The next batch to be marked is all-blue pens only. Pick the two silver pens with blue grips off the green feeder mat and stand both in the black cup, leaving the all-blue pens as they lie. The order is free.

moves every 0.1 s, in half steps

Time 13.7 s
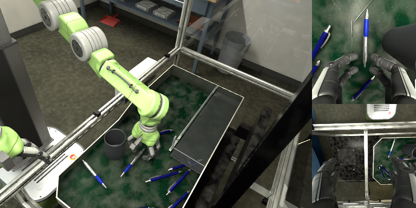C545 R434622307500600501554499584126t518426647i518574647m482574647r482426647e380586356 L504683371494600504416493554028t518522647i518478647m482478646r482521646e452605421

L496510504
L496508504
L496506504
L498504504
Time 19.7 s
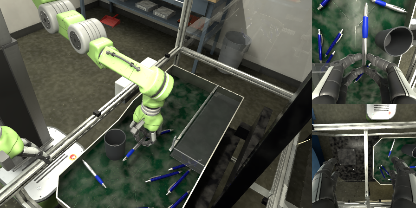C545 R434622307500600501554499584126t518426647i518574647m482574647r482426647e380586356 L504661370494600504416493554007t518512646i518489646m482495645r482505645e451599421

L498478504
hold
L498496504
L498498504
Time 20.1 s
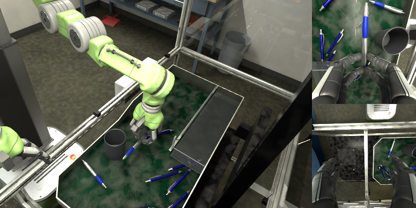C545 R434622307500600501554499584126t518426647i518574647m482574647r482426647e380586356 L504659370494600504416493554007t518512646i518489646m482495645r482505645e451597421

hold
hold
L498498502
L498496502500502498500
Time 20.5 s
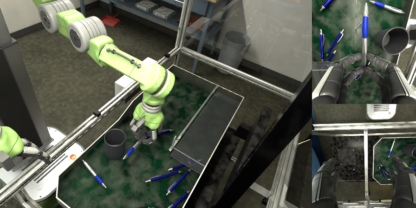C545 R434622307500600501554499584126t518426647i518574647m482574647r482426647e380586356 L504659370494600504416493554007t518512646i518489646m482495645r482505645e451597421

L498494502502504496500
L498492504503506492500
L500490504503508490500
L499488506503510488500
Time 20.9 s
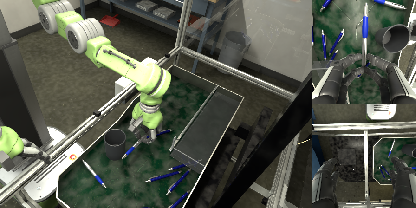C545 R434622307500600501554499584126t518426647i518574647m482574647r482426647e380586356 L505658370500600506418496558007t518512646i518489646m482495645r482505645e450598421

L501484506504512486500
L501484506504514484500
L500482504504516482500
L500482504506516481500
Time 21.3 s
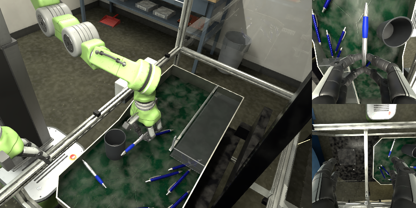C545 R434622307500600501554499584126t518426647i518574647m482574647r482426647e380586356 L506655371512599508425504566007t518512646i518489646m482495645r482505645e446602421

L497480506506518481500
L498480504506518481500
L498480504506518481500
L496480504506518481500
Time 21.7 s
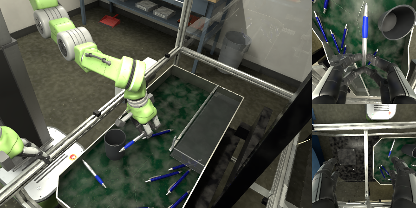C545 R434622307500600501554499584126t518426647i518574647m482574647r482426647e380586356 L506651371527596510435510575007t518512646i518489646m482495645r482505645e440607422

L494482501506518479500
L494482501506518479500
L494482501506518479500
L492480501506518481500
